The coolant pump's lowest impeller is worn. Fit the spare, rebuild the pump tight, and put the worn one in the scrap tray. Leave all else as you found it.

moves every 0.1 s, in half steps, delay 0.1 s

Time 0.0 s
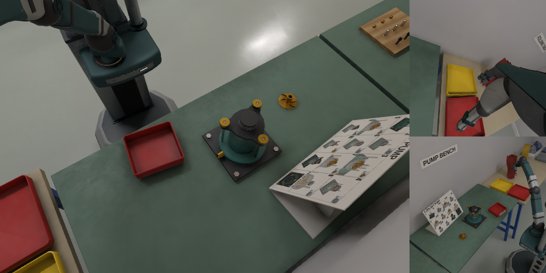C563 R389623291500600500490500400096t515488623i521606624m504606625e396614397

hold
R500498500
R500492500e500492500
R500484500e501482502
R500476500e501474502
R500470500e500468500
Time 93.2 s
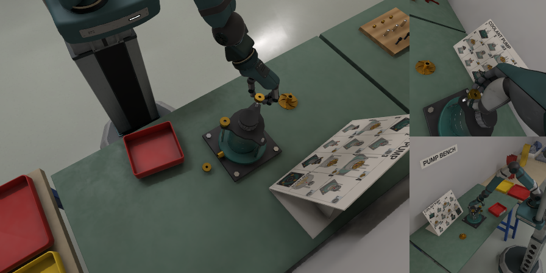C563 R540661362500600500589500454023t515528624i524566625m507567625e465539397

R464500512505510496500
R439502521508516493500
R421504528512522491500
R408510535514526491500
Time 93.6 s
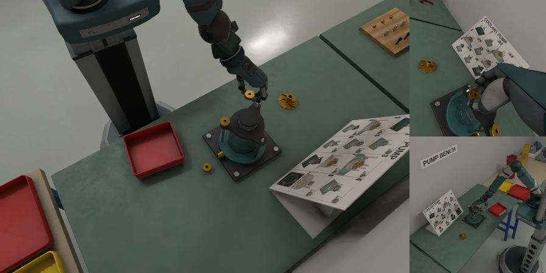C563 R531661365504600504584499446023t515529624i524566625m507567625e462536398

R405518538515528490500
R409538537514526491500
R423556529511520494500
R453574516507512497500
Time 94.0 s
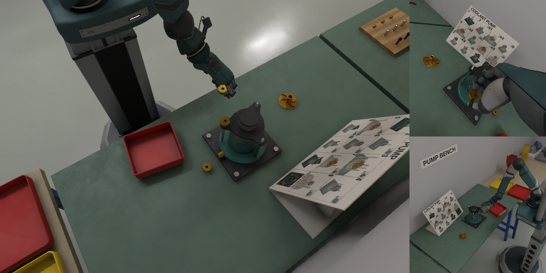C563 R512667374513598513572499431023t515529624i524566625m507567625e457532398

R481586505504506499500
R496594501
R500598500
R498596501
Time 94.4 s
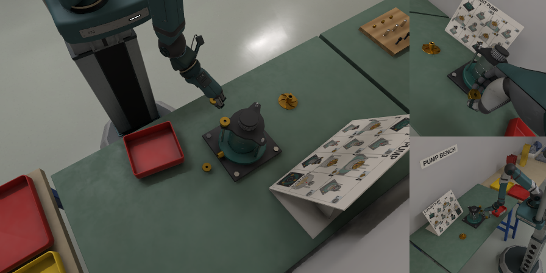C563 R508686375515598515569500428023t515529624i524566625m507567625e469545391

R498590501
R500570500
R502548499
R500532500
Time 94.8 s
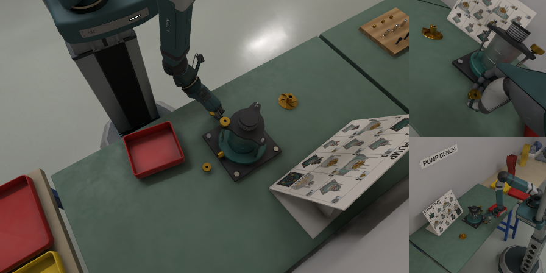C563 R508703375515598515569500428023t515529624i524566625m507567625e479563385

R498522501
R498512501
hold
hold
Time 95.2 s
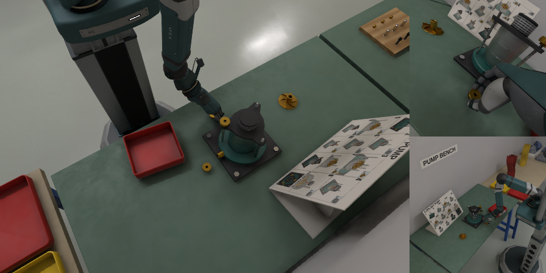C563 R508707375515598515569500428023t515528624i524566625m507567625e481569384

R500502500t500507498i500497499m500496499
Rt499500500i500499500m500499500
R501500502t500498500i500502500m500502500
Rt500496500i500505500m500505500
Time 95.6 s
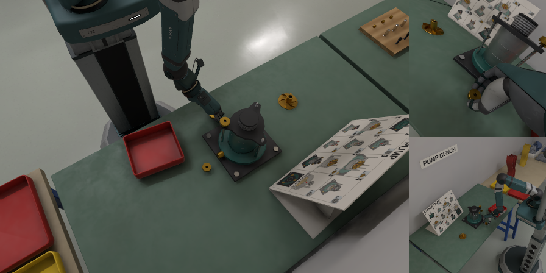C563 R508707375515598515569500428025t515527624i524566625m507567625e481569384

R500500500500500500500t500491500i500509500m500509500
R500500500m500509501
Rt500494500i500504501m500508501
Rt500498500m499506501
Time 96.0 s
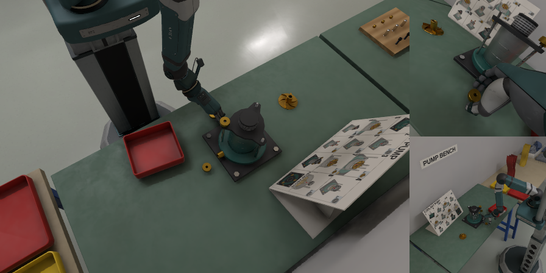C563 R508707375515598515569500428040t515519624i524575625m507575625e481569384

hold
R500498500
R500490500
R502474499m501500500
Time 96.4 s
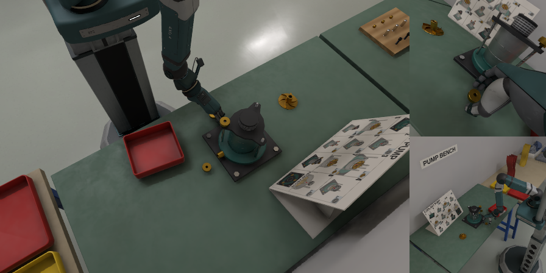C563 R508707375515598515569500428044t515518624i524575626m506579626e481568384

R502454499m501496500
R500434500
R501418502
R501404502
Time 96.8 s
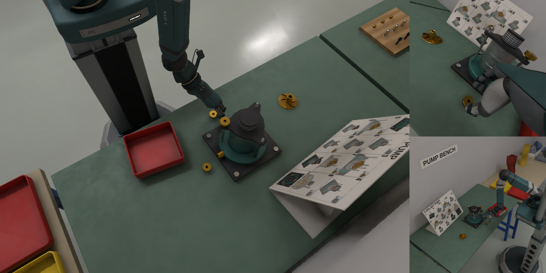C563 R508695375515598515569500428042t515518624i524575626m507576626e477559386

R501398502
R500400500
R501406491500502500500
R506412476500506500500
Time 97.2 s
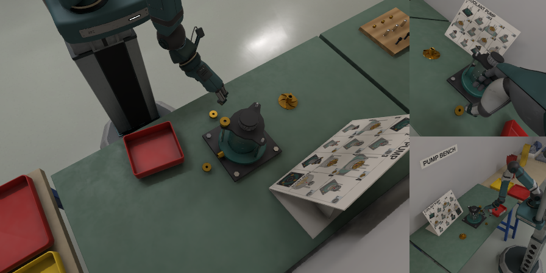C563 R508674375516598515569500428042t515518624i524575626m507576626e464539394

R512430453502512499500
R518454423504518499500
R521476409503520497500
R519488409501518497500
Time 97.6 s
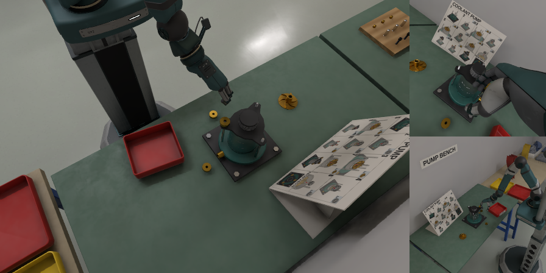C563 R511661363518597514561500421042t515518624i524575626m507576626e452530397

R514498420501516497500
R512508429501514497500
R508522448501510497500
R502536471499506498500
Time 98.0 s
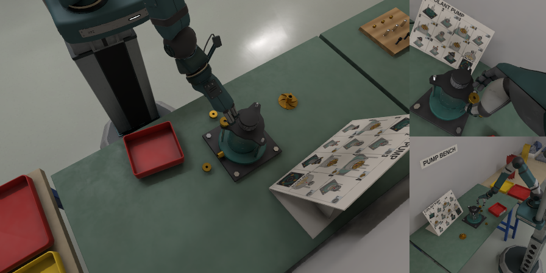C563 R515661347521597514552501415042t515518624i524575626m507576626e453533391

R498536490
R497528499
R496516500
hold
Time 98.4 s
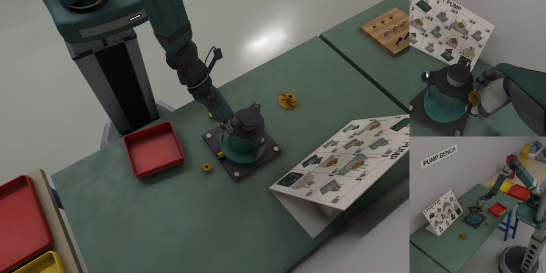C563 R515668345522597513551500414042t515518624i524575626m507576626e457538386

hold
hold
R500500500t500512500i500488500m500487500
hold
Rt500511500i500493500m500492500
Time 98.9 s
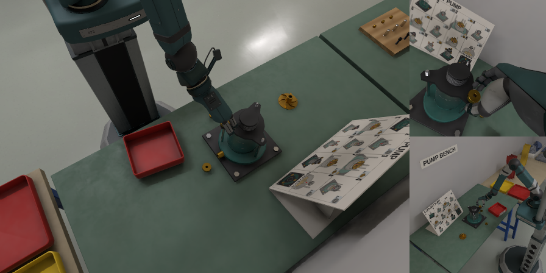C563 R515668345522597513551500414038t515520625i524573626m507574626e458539386

Rt500500499i500498499m500498499
Rt501506498i499497499m499497498
Rt501512497i499493498m499493497
Rt502516496i499492498m499492497
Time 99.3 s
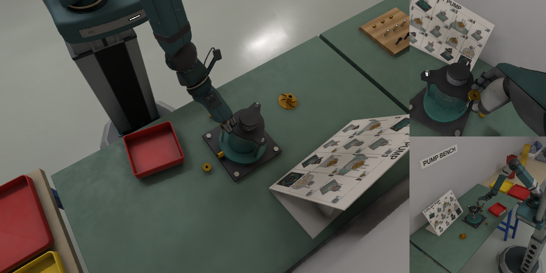C563 R515668345522597513551500414025t515525624i524565625m507566626e458539386

R500500500
Rt501514497
Rt500511497i499494498m500494498
hold
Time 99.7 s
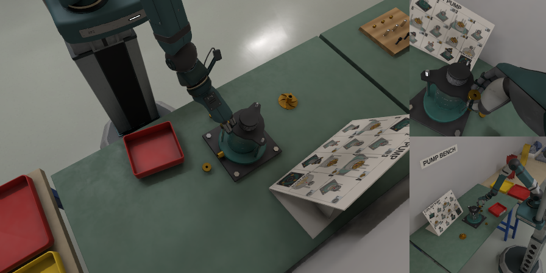C563 R515669345522597513551500414023t515527624i524564625m506565625e458539385

hold
R502498499498494505500i499495499
R503498501492480514500
R503496501487472518500
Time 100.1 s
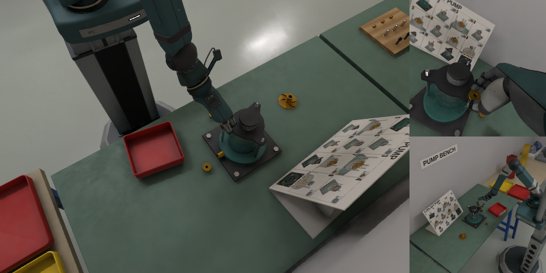C563 R515668345521597513552500415023t514526624i524563625m506565625e458539386

R503496501486468518500
R503496503485468516500t501512497
R503496503484468515500t501514497i499493498m500494498
R503494501487474511500t501515496i499492498m500493498
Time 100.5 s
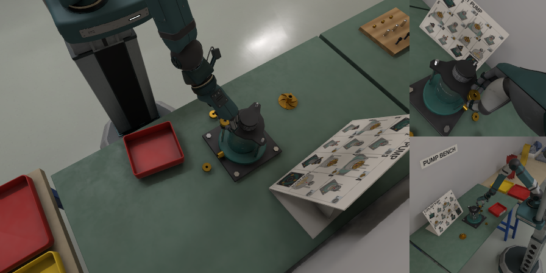C563 R515668345506600505570500429023t515526624i524564625m506565625e458538387

R500490500t501516496
R499486498m500492497
R499482498500500500500
R499480498
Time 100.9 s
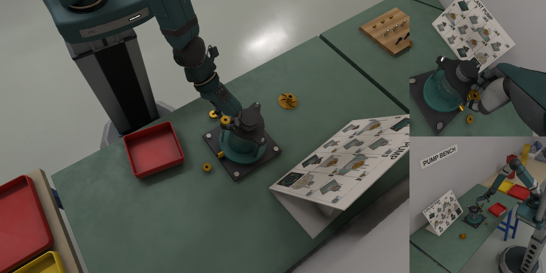C563 R516666345500600500578500437022t515527624i524564626m507565626e457537388

R500480500t500511497i499494498m500495498
R501480502
R501482502t500512497
R500488500t501514496i498494498m499494497
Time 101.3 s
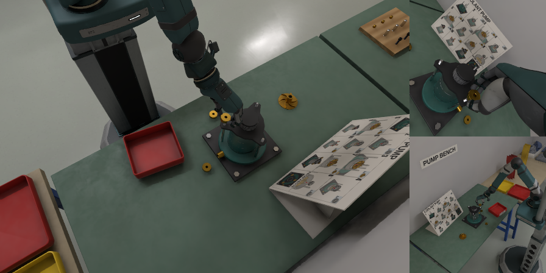C563 R516662345500600500578500437023t515526624i525563625m507565626e455535390

Rt501515496i498493498m499493497
Rt501516496
Ri499492498
hold
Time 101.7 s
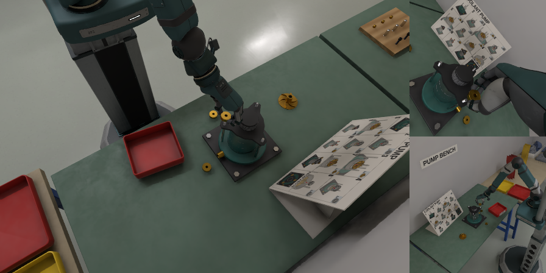C563 R516661345500600500578500437022t514527624i524564625m506565625e454534390

R504496505
R513488512502498499500
R527486526503498497500
R543492541504498494500
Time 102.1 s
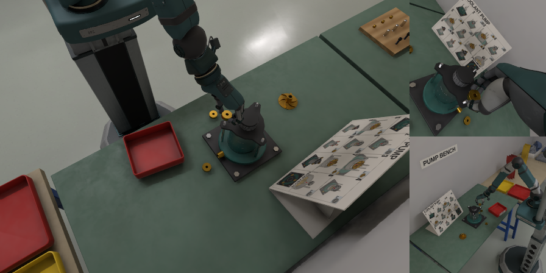C563 R517660346500600500578500437022t514527624i524563626m506565625e454533391

R560498556508496493500
R572504567510496492500
R576510570510496492500
R578516571510496492500
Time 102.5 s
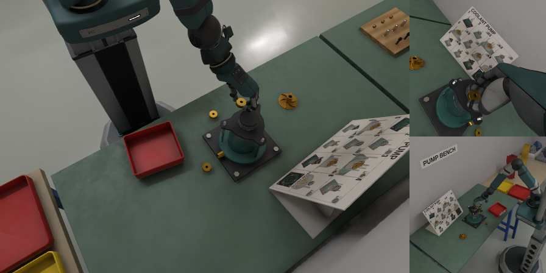C563 R529659357505600506579500439022t514527624i524563626m506565625e459534395

R573530569510496492500
R567548564508496493500
R557566555509498495500
R547582544507500495500
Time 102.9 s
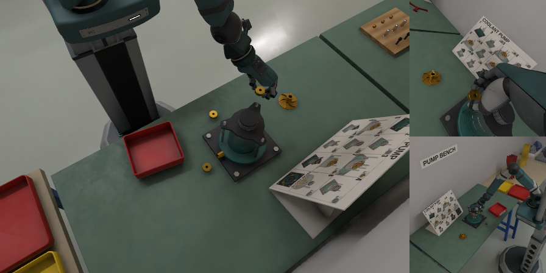C563 R544666372509599512581500442022t514527624i524563626m506565625e469541399

R536594533505500496500
R526602524503500497500
R516604513501500497500
R507598506501500497500
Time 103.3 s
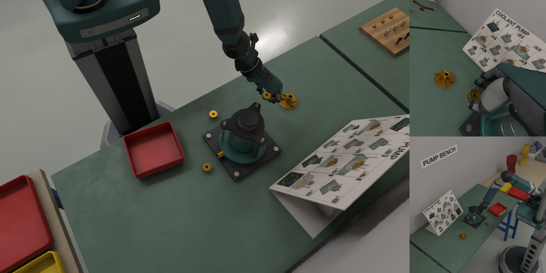C563 R553685379511598517582501442022t514527624i524563626m506565625e482557398

R499582503
R496562501
R498544501
R500530500t502513497i498493498m500494498
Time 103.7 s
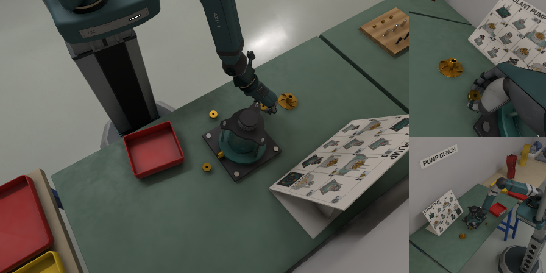C563 R554703380512598517582500442022t514527624i524563626m506565625e489571397

R500518500t502515496i498492497m500493498
Rt502516496
hold
hold
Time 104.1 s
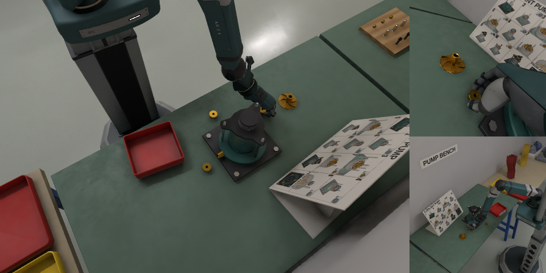C563 R554707381512598517582500442022t514527624i524563625m506565625e490575396

Rt501512497i499494498m500495498
Rt500504499i500498499m500498499
Rt500499500i500501500m500501500
Rt500497500i500503500m500503500
Rt500495500i500505500m500505500
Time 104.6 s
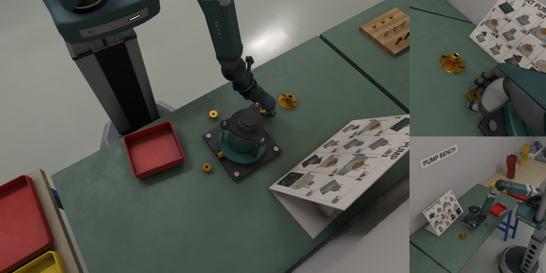C563 R554707381512598517582500442024t514526624i524564625m506565625e490575396

Rt500483500i500519500m500519500
Rt501480500i500523500m500528500
Rt501484500i500518500m500529499
Rt500493500m500522498
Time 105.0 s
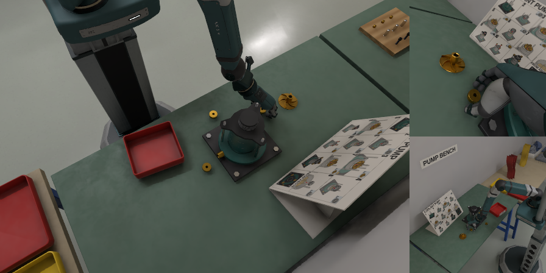C563 R554707380512598517582500442053t515512625i524580626m506580625e490575396

Rt500498500m500512498
Rm500501500
R500498500m500491502
R500494500m500489502
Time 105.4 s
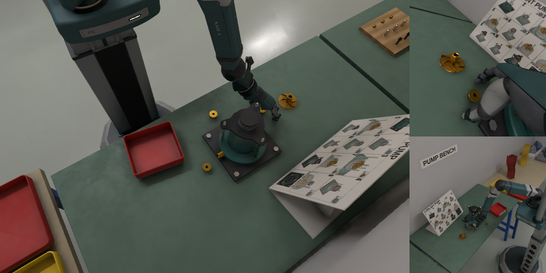C563 R554708381512598517582500442075t515505624i524588625m506601623e490575396

R500480500m500491501
R498462501
R498440501
R500424500
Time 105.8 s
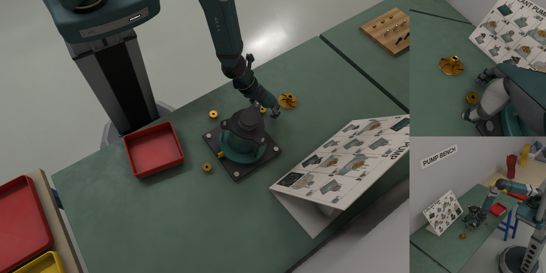C563 R554703381512598517582500442069t515505624i524589625m506590625e489572397

R498410494
R493400488498500501500
R486398475497498503500
R479402463493498505500
